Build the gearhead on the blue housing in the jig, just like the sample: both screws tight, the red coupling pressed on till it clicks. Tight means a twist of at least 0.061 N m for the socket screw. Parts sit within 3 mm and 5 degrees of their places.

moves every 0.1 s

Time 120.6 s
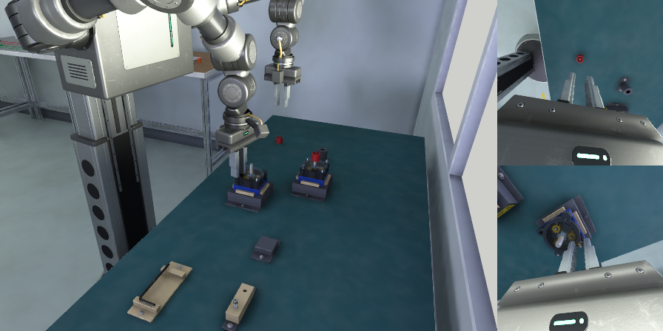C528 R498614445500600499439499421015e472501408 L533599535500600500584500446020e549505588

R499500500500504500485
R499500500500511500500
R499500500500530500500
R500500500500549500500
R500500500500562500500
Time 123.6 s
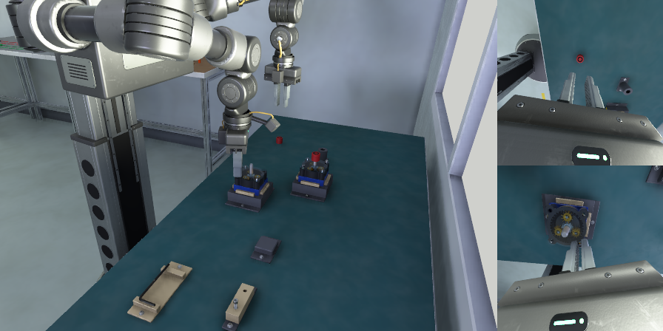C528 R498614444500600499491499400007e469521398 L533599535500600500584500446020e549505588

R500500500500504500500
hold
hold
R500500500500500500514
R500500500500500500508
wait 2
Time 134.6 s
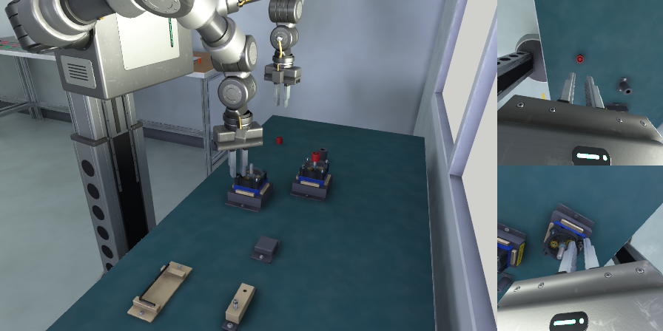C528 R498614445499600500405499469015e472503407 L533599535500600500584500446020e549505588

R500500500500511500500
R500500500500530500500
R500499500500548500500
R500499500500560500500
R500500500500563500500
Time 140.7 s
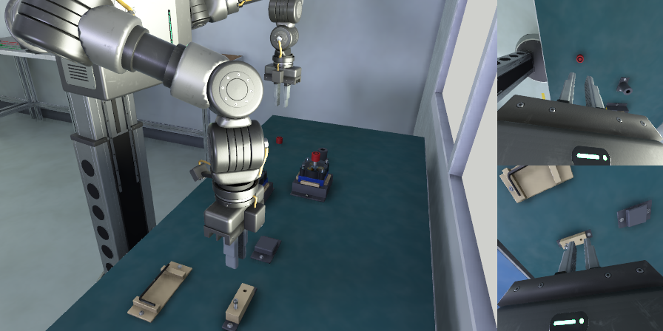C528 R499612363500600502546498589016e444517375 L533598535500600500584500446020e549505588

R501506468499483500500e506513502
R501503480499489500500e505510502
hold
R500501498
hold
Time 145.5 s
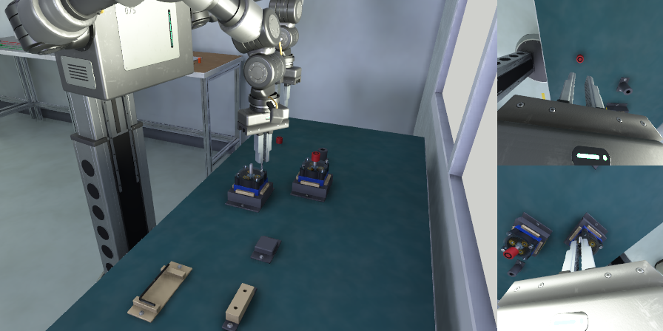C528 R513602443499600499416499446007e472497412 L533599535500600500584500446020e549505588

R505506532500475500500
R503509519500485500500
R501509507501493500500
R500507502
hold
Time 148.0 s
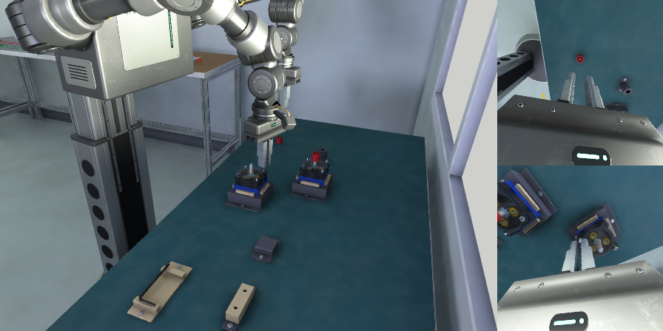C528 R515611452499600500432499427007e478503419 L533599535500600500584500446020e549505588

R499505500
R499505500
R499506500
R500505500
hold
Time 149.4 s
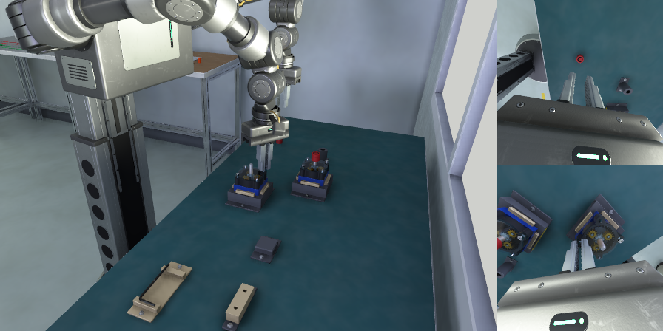C528 R515613452499600500408499460007e478507418 L533599535500600500584500446020e549505588

R501500500500565500500
R501500501500565500500
R501500501500566500500
R501500501500566500500
R501500500500565500500
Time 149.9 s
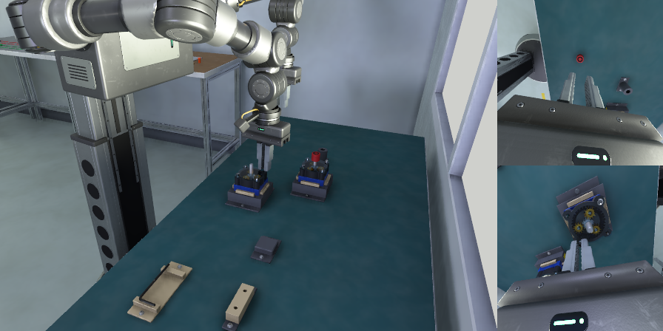C528 R515613452499600500422499563007e478515413 L533599535500600500584500446020e549505588

R501500500500566499500
R501500500500566499500e498512493
R501500499500565500500e499503497
R501500499500566500500e500501500
R501500499500565500500e500498500
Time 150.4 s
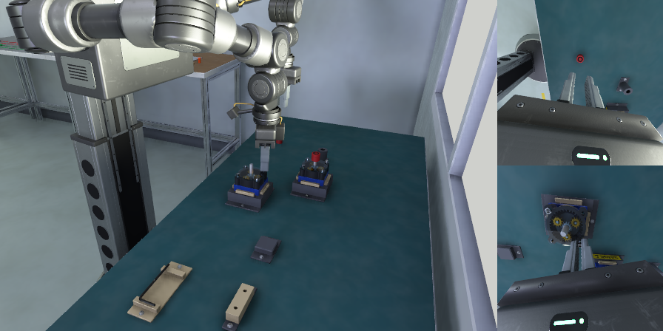C528 R516613452500600501520499598007e477520411 L533599535500600500584500446020e549505588

R501500499500566500500e499501498
R500499499500565500500e500497501
R500499499499566500500e500501500
R500500499499566500500e500498500
R500500499499566500500e500502499
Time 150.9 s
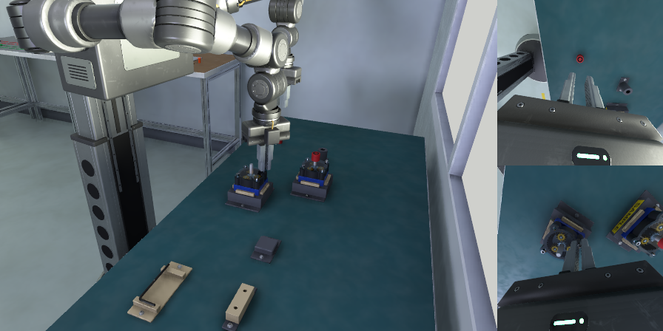C528 R516614451501600501596499527007e477520411 L533599535500600500584500446020e549505588

R500500499500566500500e500497500
R500500499500566500500e500501500
R499500499500566500500e500497501
R499499499500566500500e499502499
R499499499500566500500e500498501
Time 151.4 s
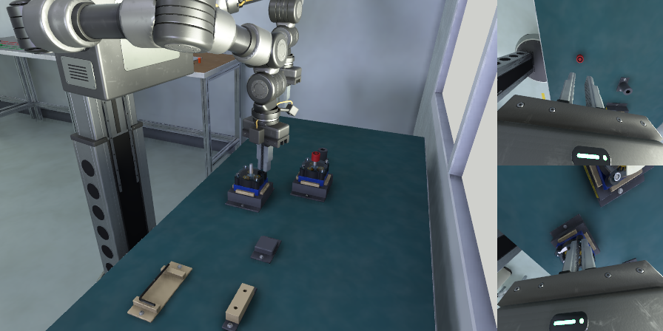C528 R515614451501600500567499426007e477520411 L533599535500600500584500446020e549505588

R499499500500566500500e500502500
R499499500500565500500e501499502
R500500500500561500500e501501502
R500499500500541500500
R499499500500519500500
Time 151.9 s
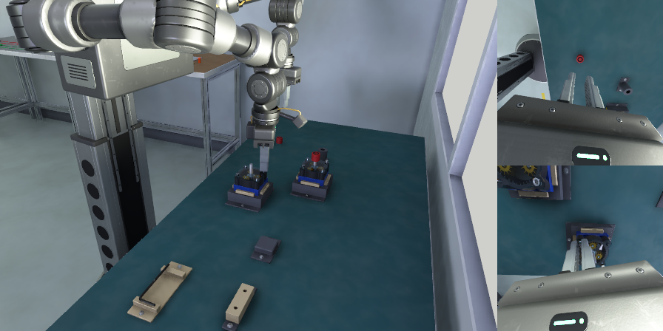C528 R515614451500600499484499401007e477520411 L533599535500600500584500446020e549505588

hold
hold
hold
R500499500500500500514
R500499500500500500508
hold
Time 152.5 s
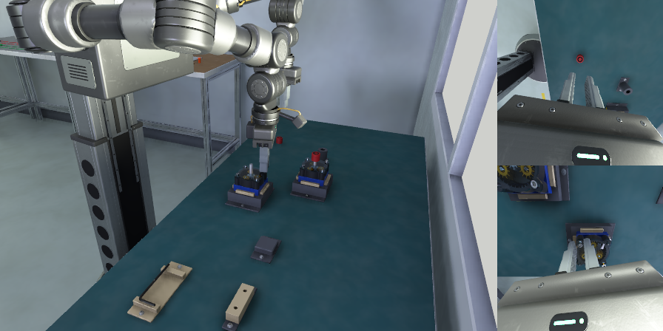C528 R515613451500600499482499402021e477520411 L533599535500600500584500446020e549505588

hold
R499500500500487500500
R499500500500463500500
R500500500500444500500
R500500500500436500500e502484508
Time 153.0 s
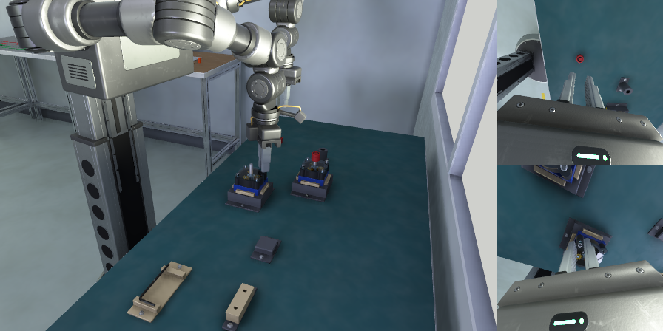C528 R515613451500600499533499405015e477518411 L533599535500600500584500446020e549505588

R500500500500435500500e502482509
R500499500500434500500e501482509
R500499500500435500500e501484508
R500499500500435500500e501485509
R501499500500434500500e501484510
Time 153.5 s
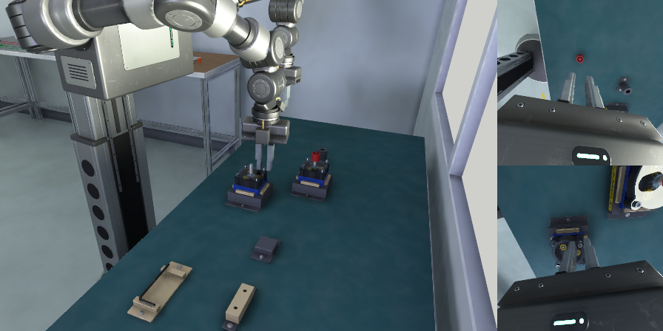C528 R515613451501600500597499475015e478510416 L533598535500600500584500446020e549505588

R500500500500434500500e501485511
R501499500500434500500e501489507
R500500500500434500500e500493504
R500500500500435500500e500499500
R499500499500435500500e499498500
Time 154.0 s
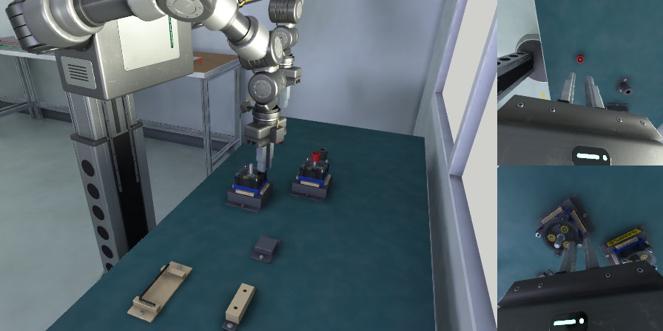C528 R516613452500600501558499581015e478506419 L533599535500600500584500446020e549505588

R500499500500435500500e500500499
R500500500500434500500e500500500
R500500501501435500500e500500499
R500500500500435500500e499502498
R500500500500434500500
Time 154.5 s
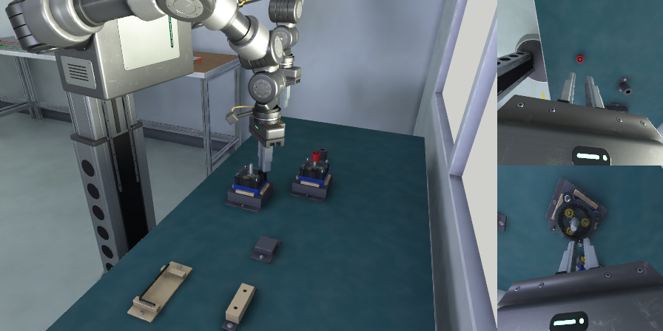C528 R516613452500600501455499589015e478506419 L533599535500600500584500446020e549505588

R500500500500434500500e500501500
R500499500500434500500e500500499
R499500500500435500500e500500499
R499501500500435500500e500500500
R500500500500434500500e500498501
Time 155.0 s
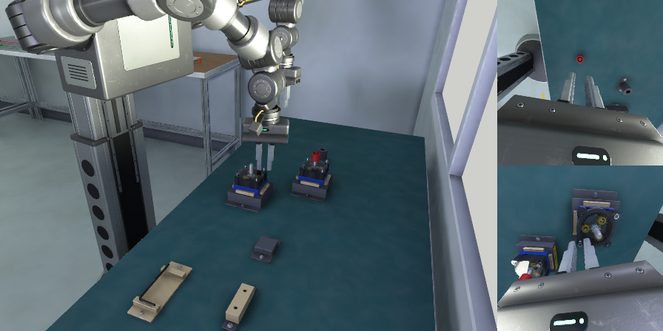C528 R515613452499600500400499501015e478505419 L533599535500600500584500446020e549505588

R500500500500434500500e500501499
R500499500500434500500
R499500500500447500500
R500500500500471500500
R500500500
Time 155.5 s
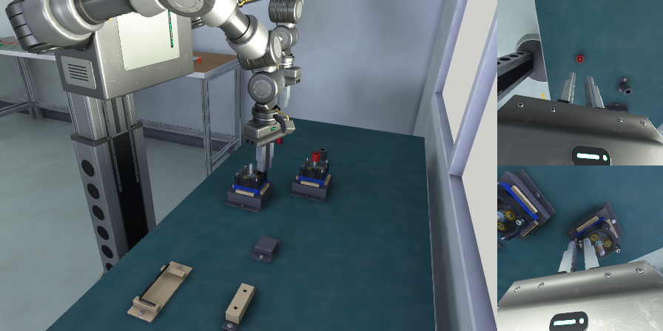C528 R515613452500600499430499428015e478504420 L533599535500600500584500446020e549505588

R500500499500499500500
hold
hold
R500500500500504500485
R500500501500511500500
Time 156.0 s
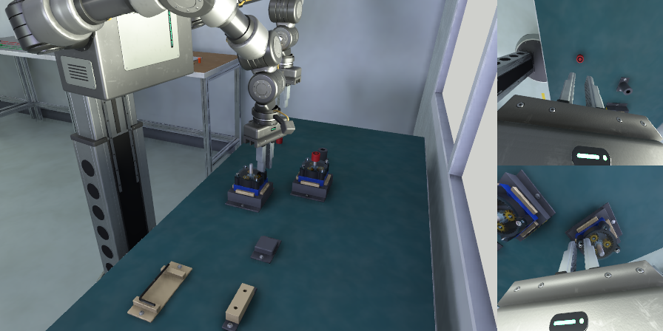C528 R515613451500600499430499429015e478504420 L533599535500600500584500446020e549505588

R500500501500530500500
R500500500500549500500
R500500500500562500500
R500499500500565500500
R500500500500565500500
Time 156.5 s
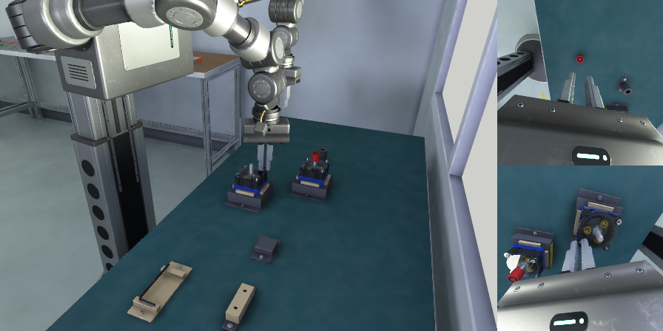C528 R515613452499600500400499509007e478509417 L533599535500600500584500446020e549505588

R500500500500565500500
R500500500500564500500
R500499500500565500500
R500499500500565499500
R500499500500564499500e498512493
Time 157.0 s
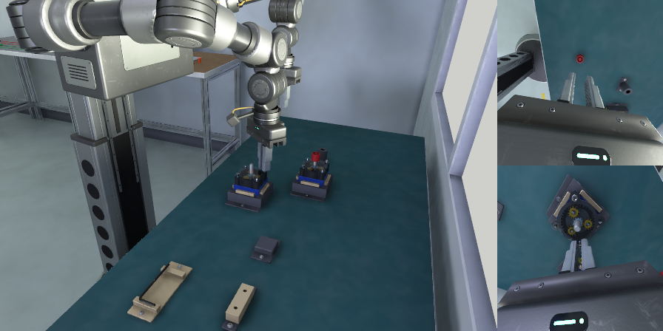C528 R515613452500600501461499592007e477517412 L533599535500600500584500446020e549505588

R500499499500564500500e499509496
R500499499500565500500e500502500
R500499499500564500500e500502500
R500499499499564500500e500498501
R500499499500565500500e500500500
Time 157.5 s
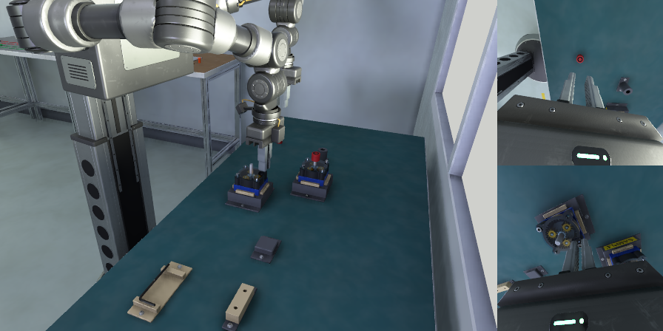C528 R516613452500600501562499578007e477520411 L533599535500600500584500446020e549505588

R500499499500564500500e500497501
R500499500500565500500e500500500
R500499500499565500500e501498502
R500499500499565500500e500501500
R500499500500564500500e500497501
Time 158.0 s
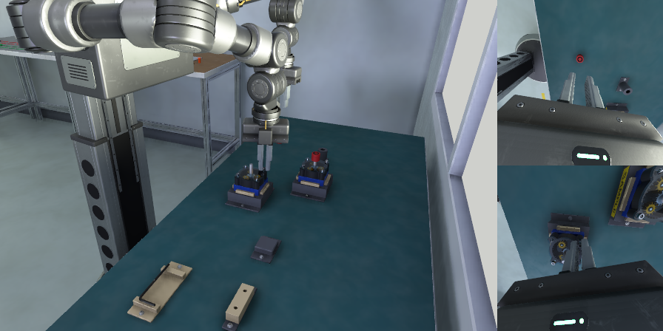C528 R516613451501600500598499482007e477520411 L533599535500600500584500446020e549505588

R500499500500564500500e500500500
R500499500500565500500e500497500
R500499500500565500500e500501500
R500499500500565500500e500498501
R500499500500565500500e500502499
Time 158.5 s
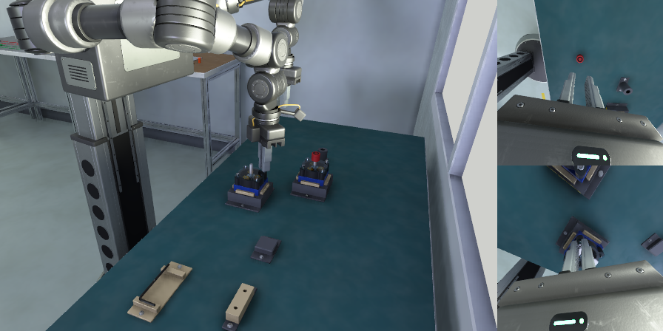C528 R515614451500600499530499405007e477520411 L533599535500600500584500446020e549505588

R500499500500560500500e500506499
R500499500500540500500
R500500500500518500500
hold
hold
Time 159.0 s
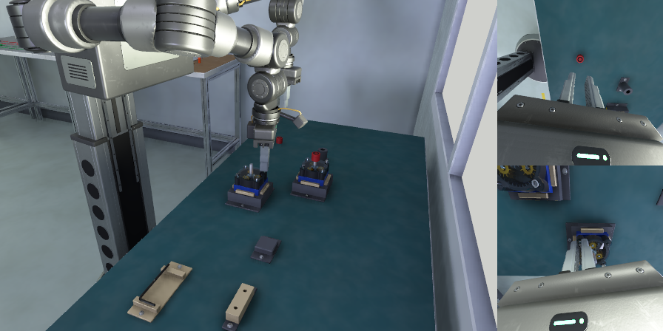C528 R515614451499600499484499401007e477522411 L533599535500600500584500446020e549505588

R500499500500500500514
R500499500500500500508
hold
hold
hold
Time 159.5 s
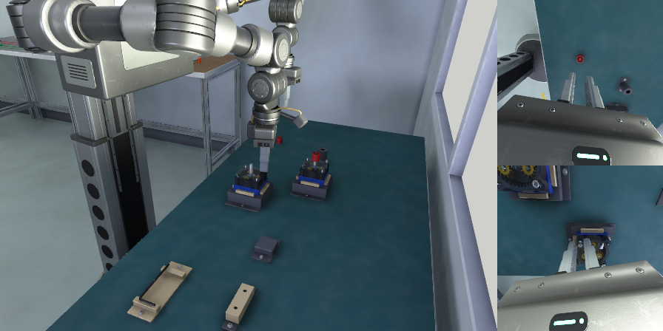C528 R515613451499600499484499401015e477522411 L533599535500600500584500446020e549505588

hold
R499500500500496500500
R499500500500476500500
R500500500500453500500
R500500500500439500500e501485505
R500500500500436500500e501483506
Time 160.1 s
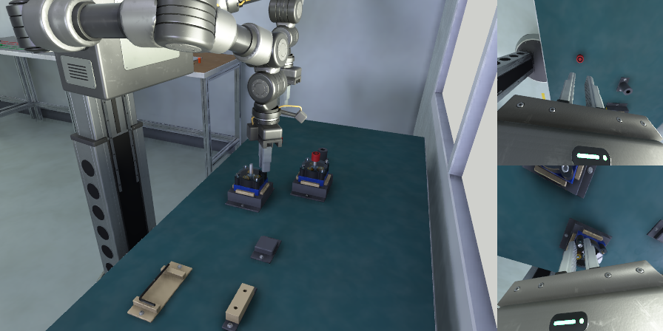C528 R515613451500600499534499406015e477519412 L533599535500600500584500446020e549505588

R500499500500435500500e501483506
R500499500500434500500e501484506
R500500500500435500500e501485507
R500500500500436500500e500485508
R500500500500435500500e500485509
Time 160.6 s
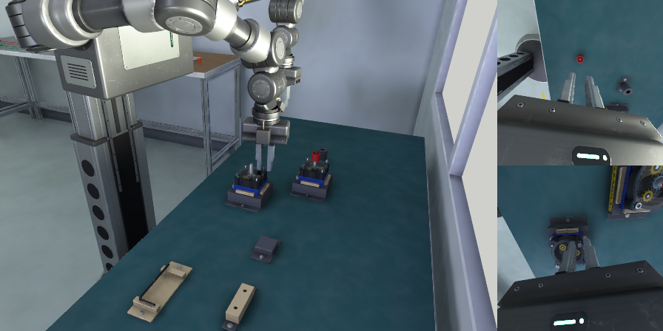C528 R516614451501600500599499486015e478511415 L533599535500600500584500446020e549505588

R500499500500435500500e500484509
R500499500500435500500e501484509
R499500500500436500500e501492505
R500500500500436500500e500495503
R500501500501435500500e499500499
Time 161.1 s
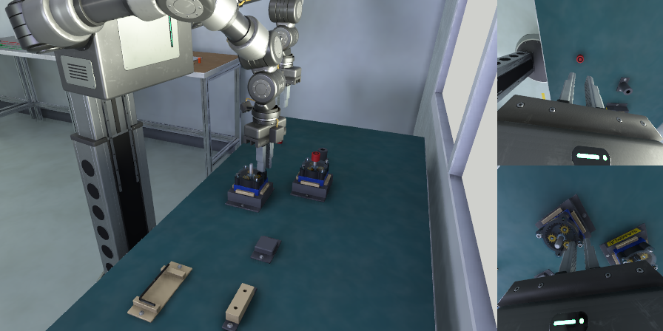C528 R516613452501600500559499581015e478506419 L533599535500600500584500446020e549505588

R500499500501435500500e500499499
R499499500500434500500e500500499
R500499500500435500500e500502499
R500501500500435500500e500502500
R500500500500436500500e500500500
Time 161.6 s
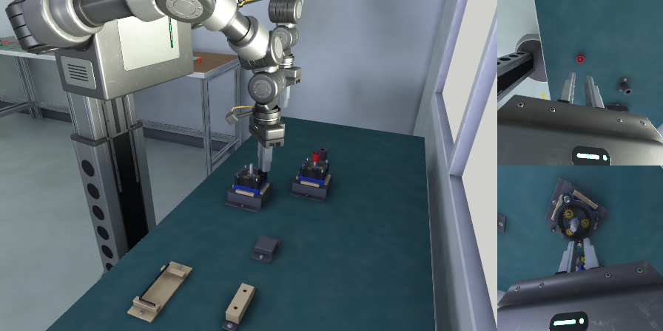C528 R515613452499600501455499589015e478506419 L533599535500600500584500446020e549505588

R500500500500435500500e500500500
R499500500500435500500e500499501
R500500500500435500500e500500499
R500500500500435500500e500498501
R500500500500435500500e500501500
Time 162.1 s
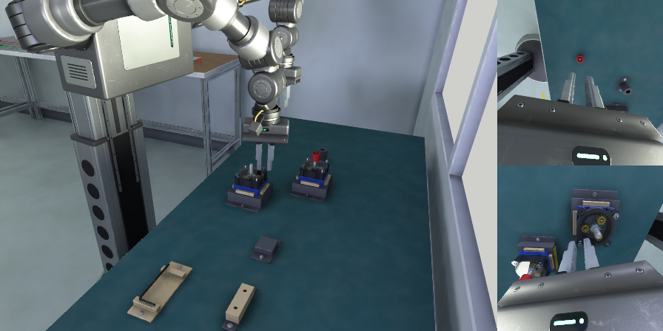C528 R515613452499600500400499502015e478506419 L533599535500600500584500446020e549505588

R500500499500435500500
R500499499500439500500
R500500500500459500500
R500499501500482500500
hold
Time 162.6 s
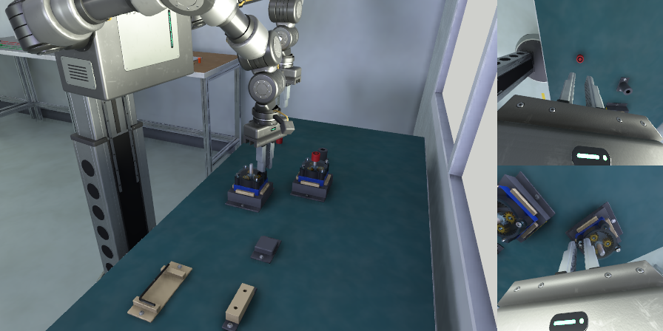C528 R515613452499600499429499430015e478503421 L533599535500600500584500446020e549505588

hold
hold
R499500499500504500485
R499500500500511500500
R500500500500530500500
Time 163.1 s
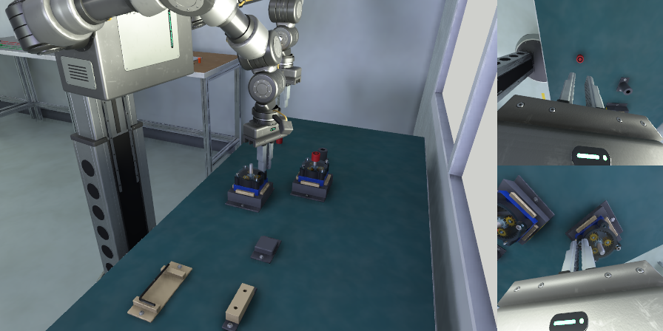C528 R515613451499600499422499437007e478503421 L533599535500600500584500446020e549505588

R500500500500549500500
R500500500500561500500
R500500500500564500500
R500500500500564500500
R500500501500564500500
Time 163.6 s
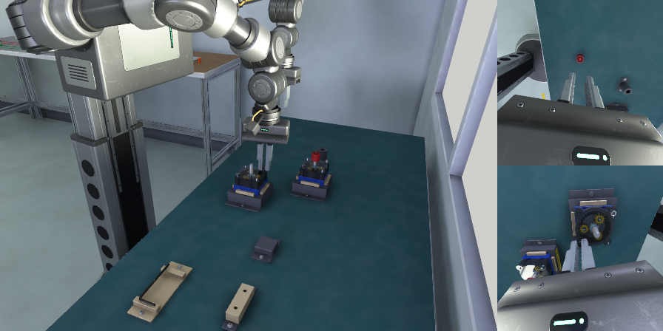C528 R515613452499600500405499532007e478510416 L533599535500600500584500446020e549505588

R500500501500564499500
R500500500500564499500
R500500500500564500500e499513493
R500500500500565500500e499513494
R501500500500565500500e499513495
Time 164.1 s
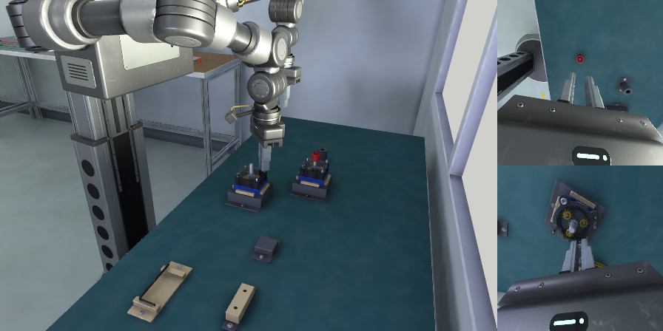C528 R515613452500600501483499598007e477517412 L533599535500600500584500446020e549505588

R501500500500564500500e499508497
R501500500500564500500e499504497
R500500500500564499500e500499500
R500500499499564500500e500500499
R500500499500564500500e500498501
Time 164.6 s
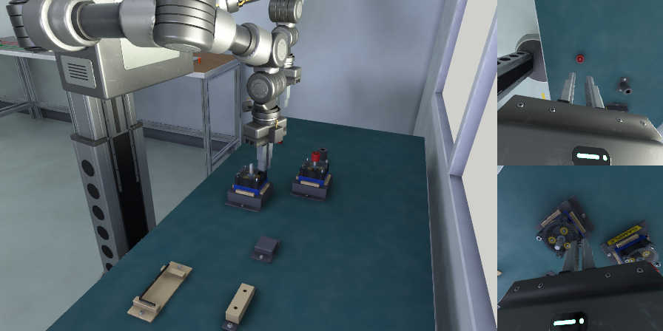C528 R516613452501600501571499570007e477519411 L533598535500600500584500446020e549505588

R500500499500564500500e500500500
R500500499500565500500e500498501
R500500499500565500500e500500500
R500500499500565500500e500499501
R500500499500564500500e500500500
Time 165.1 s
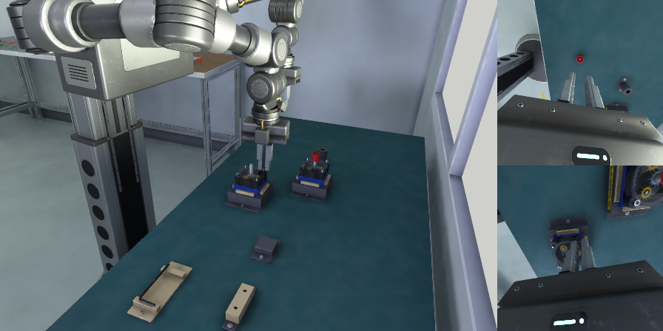C528 R516613451501600500592499461007e477519411 L533599535500600500584500446020e549505588

R500500499500563500500e501499502
R500500499500564500500e501501502
R500500499500564500500e500502500
R499500500500565500500e500501500
R499500500500560500500e500503499
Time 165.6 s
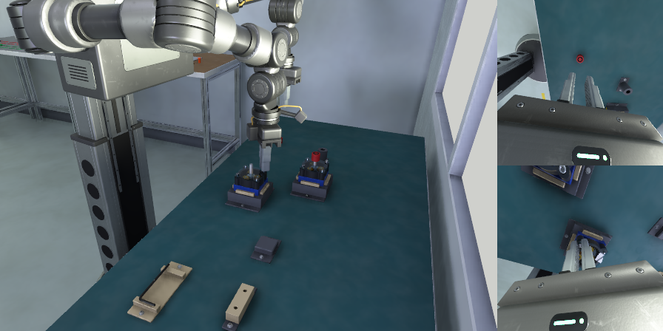C528 R515613451500600499510499401007e477520411 L533599535500600500584500446020e549505588

R499500500500540500500
R499500500500518500500
hold
hold
hold
R499500500501500501515
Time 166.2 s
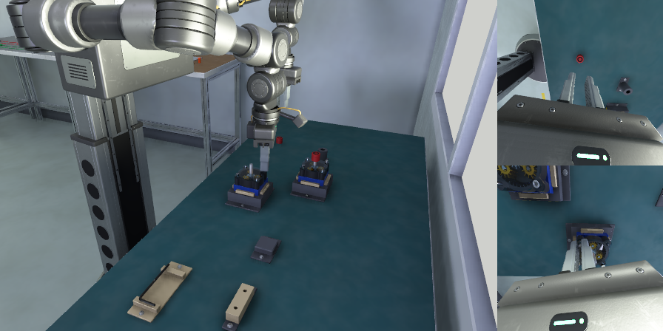C528 R515613451500600499485499401007e477521411 L533599535500600500584500446020e549505588

R499500500501500501508
hold
hold
R500500500500487500500
R501500500500464499500
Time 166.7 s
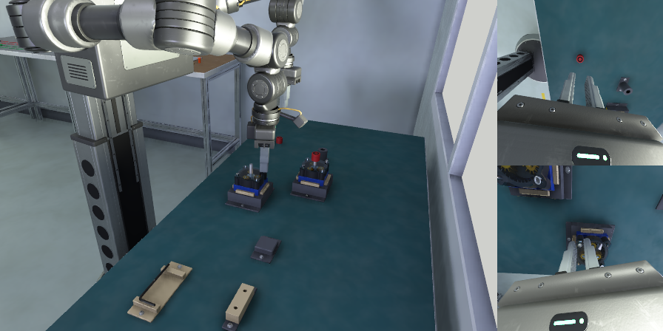C528 R515614451499600499495499400015e477521411 L533599535500600500584500446020e549505588

R501499500500444499500e501486505
R500499500500436500500e501483506
R499499500500435500500e502482509
R499500500500435500500
R500500500500434500500
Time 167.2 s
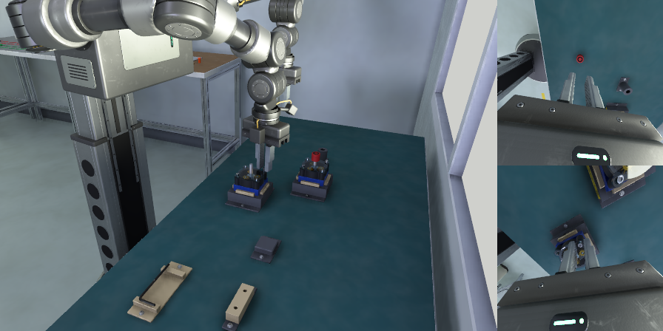C528 R515613451501600500584499446015e477514414 L533599535500600500584500446020e549505588

R500500500500435500500
R500500500500435500500e501484510
R500500500500435499500e501483511
R500500500500434499500
R500500500500435500500e500493505
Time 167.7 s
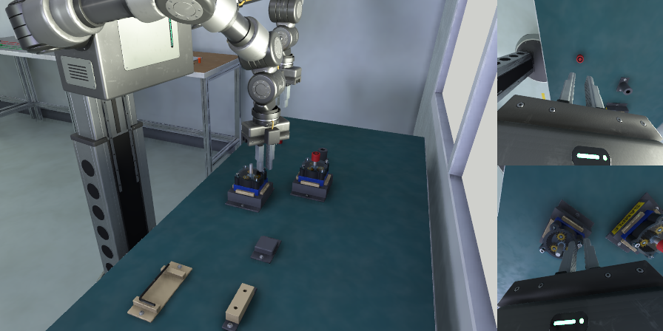C528 R516614452501600500587499550015e478506418 L533599535500600500584500446020e549505588

R500500500500435500500e500499501
R500500500500435500500
R500500500500435500500e500500499
R499500500500435500500
R499500500500435500500e500502498
